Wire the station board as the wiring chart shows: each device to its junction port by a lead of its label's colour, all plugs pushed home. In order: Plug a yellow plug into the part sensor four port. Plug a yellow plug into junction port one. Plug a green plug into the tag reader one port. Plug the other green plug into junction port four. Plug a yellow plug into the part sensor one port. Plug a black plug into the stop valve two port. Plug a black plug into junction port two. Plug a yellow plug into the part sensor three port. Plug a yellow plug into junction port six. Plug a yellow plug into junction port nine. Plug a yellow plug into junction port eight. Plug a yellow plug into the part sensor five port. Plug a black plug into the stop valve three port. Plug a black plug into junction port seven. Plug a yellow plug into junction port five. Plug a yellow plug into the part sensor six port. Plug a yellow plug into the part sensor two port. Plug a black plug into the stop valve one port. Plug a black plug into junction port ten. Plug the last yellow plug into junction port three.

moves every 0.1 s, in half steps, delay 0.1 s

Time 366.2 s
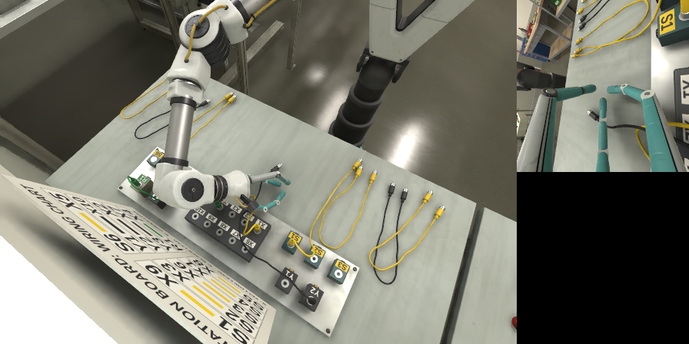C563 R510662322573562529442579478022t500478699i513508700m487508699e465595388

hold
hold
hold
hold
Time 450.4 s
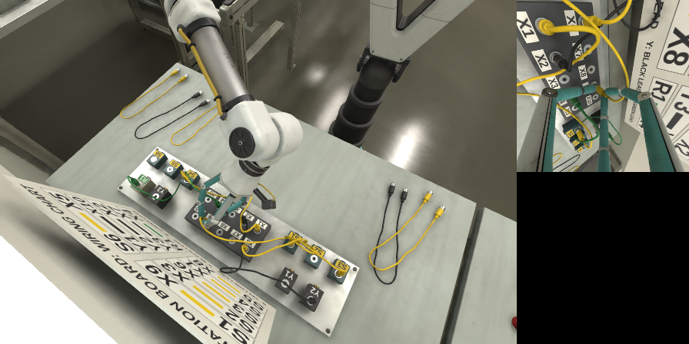C563 R462649296445578471424438479017t500478699i508507700m491509701e463551385

R500490500
hold
R500496500
hold
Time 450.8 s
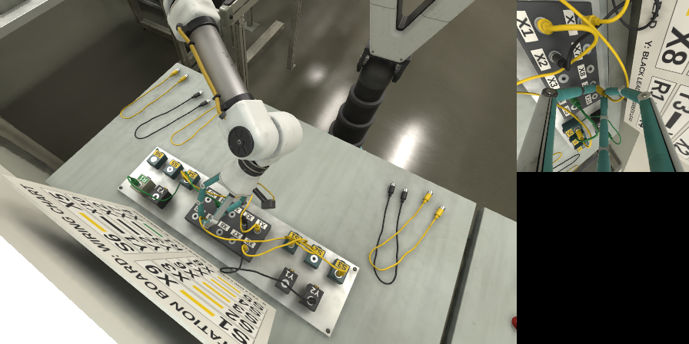C563 R462649296445578471424438478017t500478699i508507700m491508701e463551386

R502502500
R502502500
R502504502
R504504502
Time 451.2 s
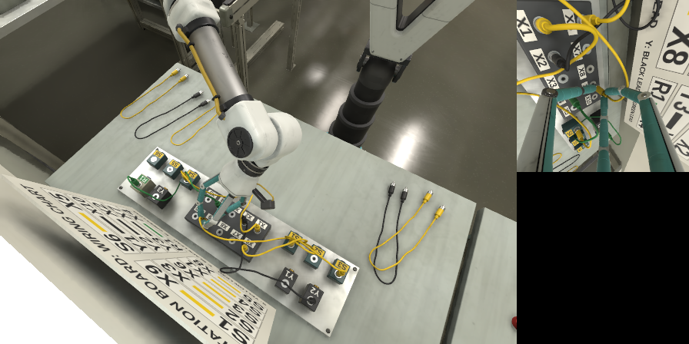C563 R462649296445578471424438478017t500478699i508507700m491508701e463551385

hold
hold
hold
R502502502
R504506502
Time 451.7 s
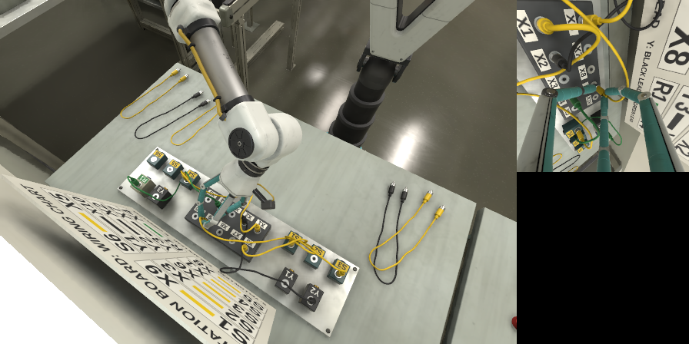C563 R462650296445578471424438478017t500478699i508507700m491509701e463552385

R504508502
R506510503
R506508501
R504510502
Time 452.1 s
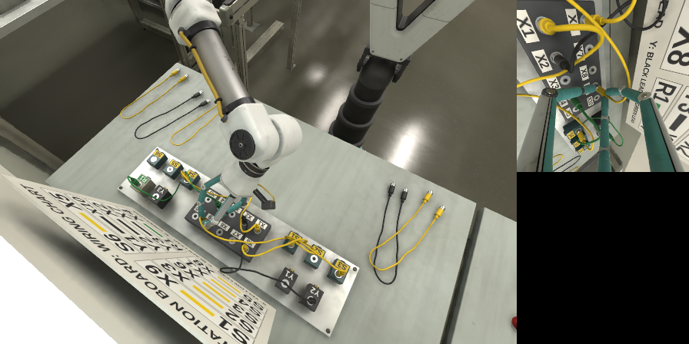C563 R462651296444578471424438479018t500478699i508508700m492510701e463552385

hold
R502506502
hold
hold
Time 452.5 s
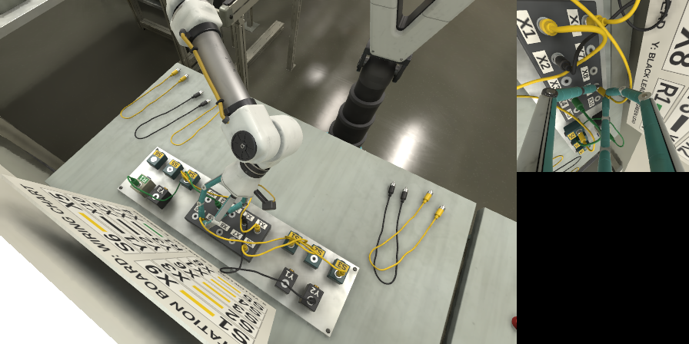C563 R463651296444578471425438479019t500478699i508509700m492512701e463553385

R504506502
R504508502
R504510504
R504512504
R506512505
R506514505
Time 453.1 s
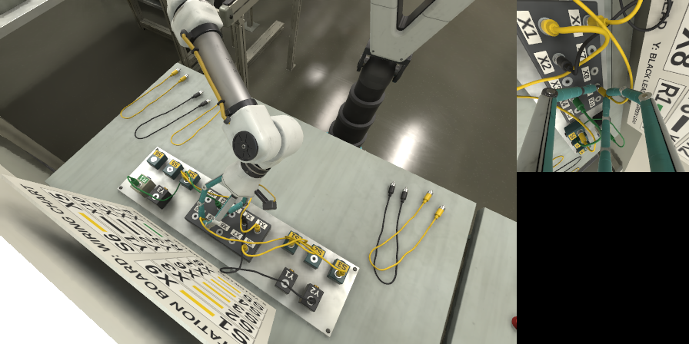C563 R463652296444578471425438479020t500478699i508510700m492513701e463553385

hold
R504512502
Rm503495499
Ri495497499
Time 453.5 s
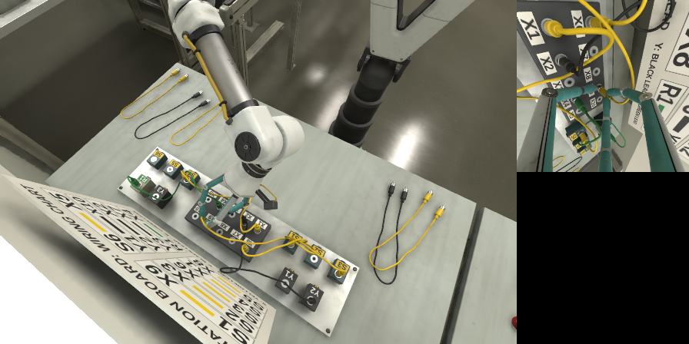C563 R463653297444578471425438479021t500478699i508511700m492514701e463553384

R502508502
Rm504495499
hold
hold
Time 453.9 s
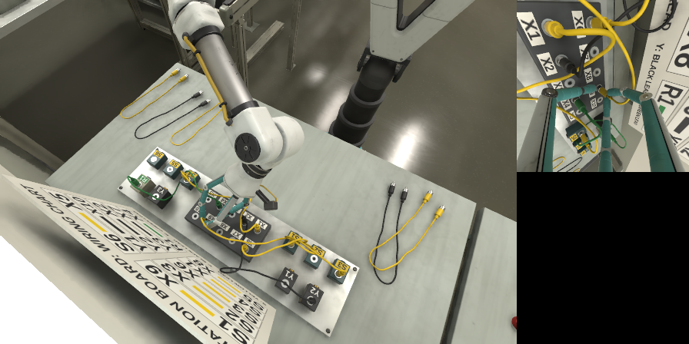C563 R463653296444578471425438479022t500478699i508511700m492515701e463554384

R500502502
R498496502
R496492500
R496488498
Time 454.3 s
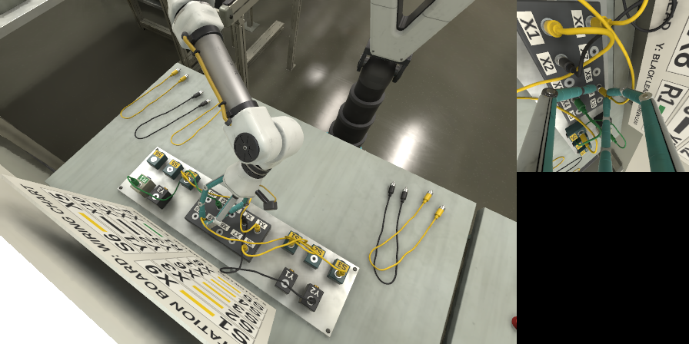C563 R463653296444578471425438479021t500478699i508510700m492513701e463554384

R496488500
R498486500
Ri496501499
R502488500i496501499m504499499
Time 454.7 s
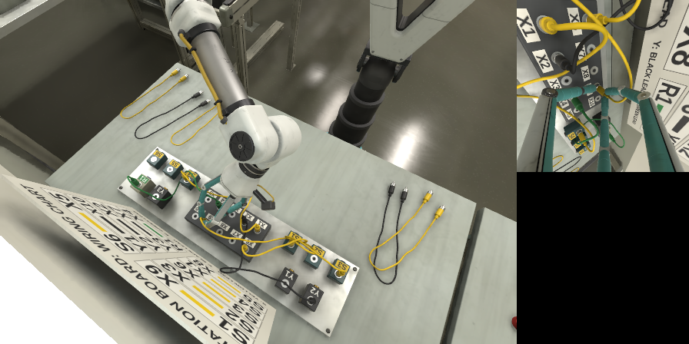C563 R462652296445578471424438478017t500478699i508506700m491510701e463553385

R502490500i497501499
Ri497500499m503499499
hold
hold
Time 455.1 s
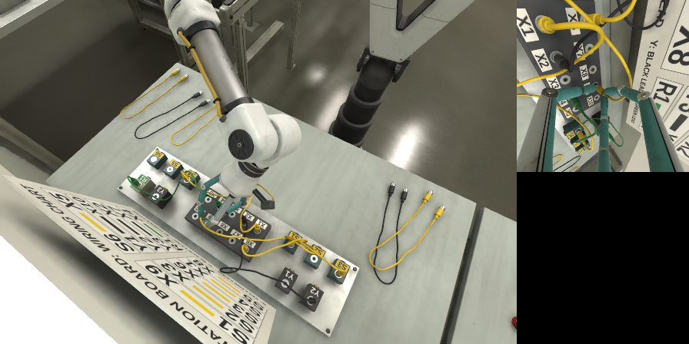C563 R462651296445578471424438478017t500478699i508505700m491509701e463552385

hold
Ri504502499m494497499
Ri503502499m494496499
Ri503503499m494497499
Ri504503501m501500499
Ri502502501m503501499
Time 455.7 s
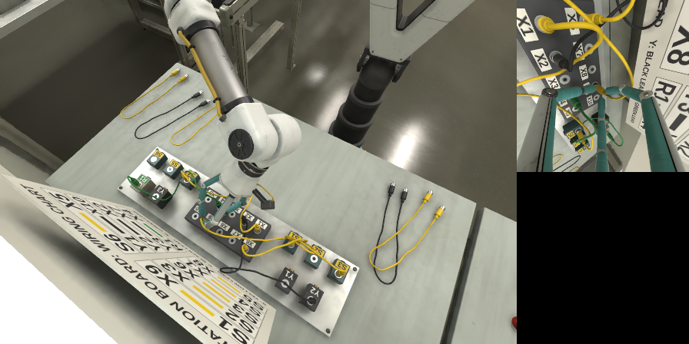C563 R462650296445578471424438479020t500478699i510507699m485505700e463552385

Ri501501501m503502500
Rm502501500
hold
hold
R510482505
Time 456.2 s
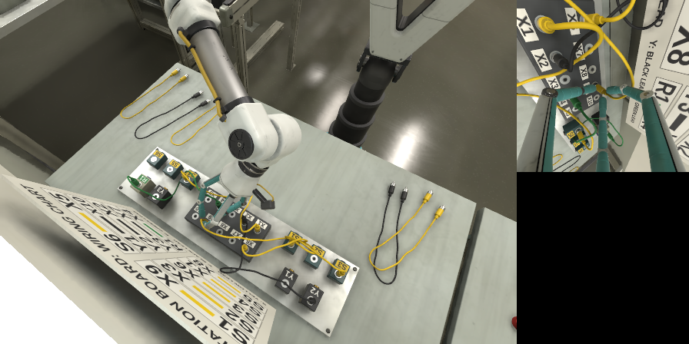C563 R462651296445578471424438478020t500478699i512508700m488507699e463552385

R517464510
R532434521
R547416533i501500500e500452522
R554410540507498493500i501500500
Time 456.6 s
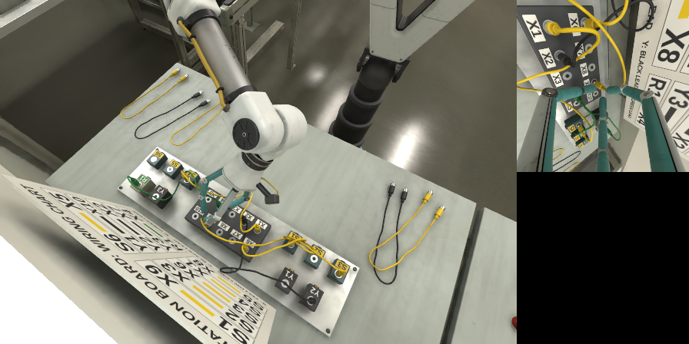C563 R465644298445578471424438479020t500478699i512508700m488507699e462550387

R554418544516494484500i501500500
R556428544523490472500i501500500
R557440548526488466500
R561450552526488464500
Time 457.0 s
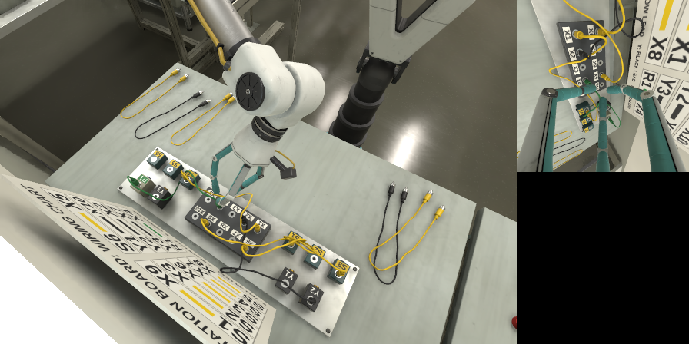C563 R475631306454585476420448471021t500478699i513508700m488507699e461542392

R561460556528488465500
R561468556528488465500
R561476556528488465500
R562482559528488465500
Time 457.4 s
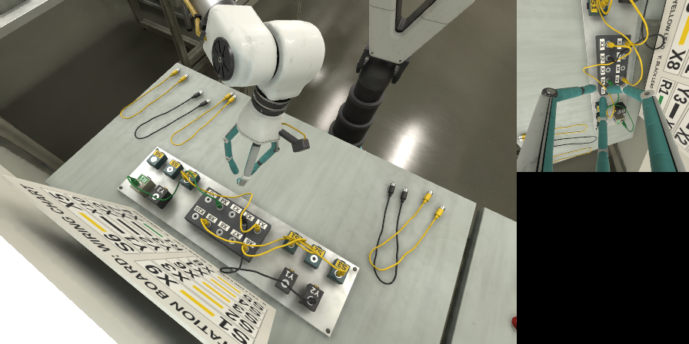C563 R486625316474596487414471458021t500478699i513508700m488507699e459541399

R564486561526488464500e488514519
R566492563526488464500
R566500563526488464500
R562508563528488465500
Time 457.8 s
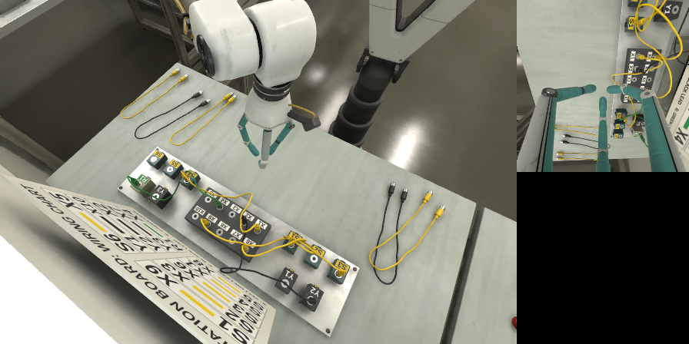C563 R498624327495600501414496449021t500478699i513508700m488507699e457543402

R558516560528488465500
R558522560528488465500
R560528562528488465500e489542505
R558532564528488465500e491544505
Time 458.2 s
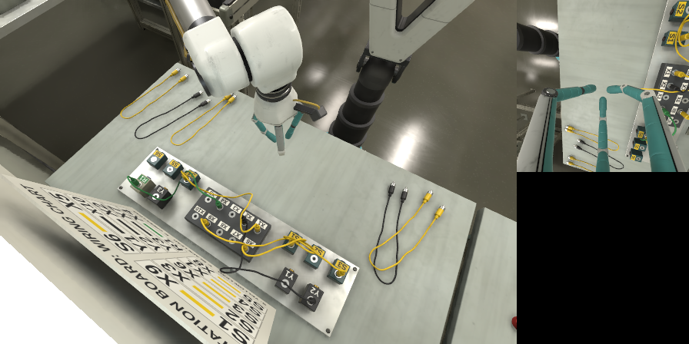C563 R509627338514597517419521445021t500478699i513508700m488507699e455549403

R554538564528486465500e492546503
R552544560526486464500
R551546555526488464500
R551554555526488464500
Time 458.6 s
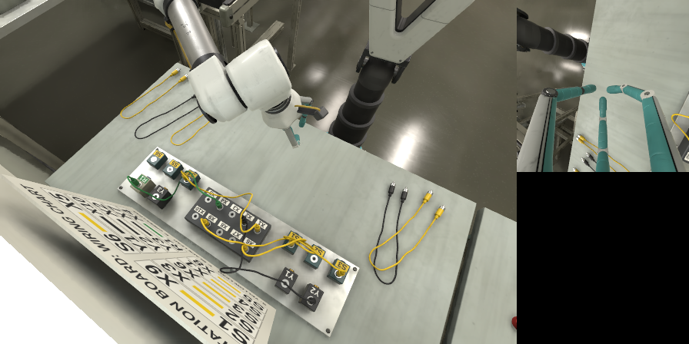C563 R519633350532589534431546444021t500478699i513508700m488507699e454556403

R549560553528488465500
R545564551528488465500
R539568548526488466500
R532564543521490470500e507562489
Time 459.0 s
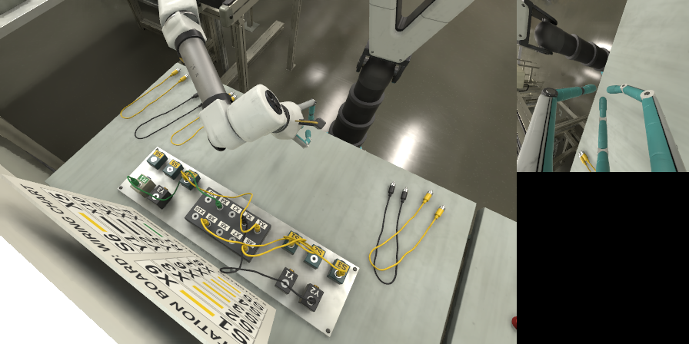C563 R527642360545574550447567449021t500478699i513508700m488507699e454567401

R525556535517492476500
R517542526512494485500
R512532517
R509522511
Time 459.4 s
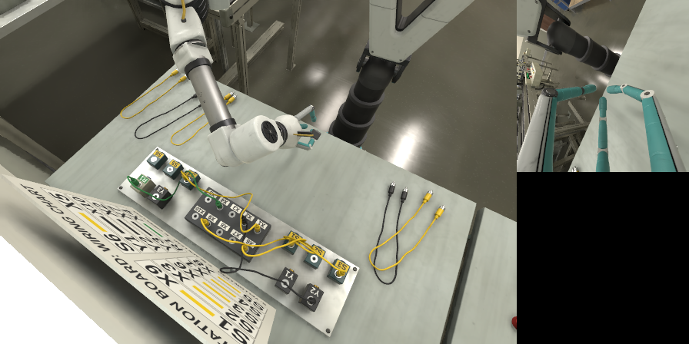C563 R531651366552562559459579454021t500478699i513508700m488507699e455577399

R507514507
hold
hold
R502498502
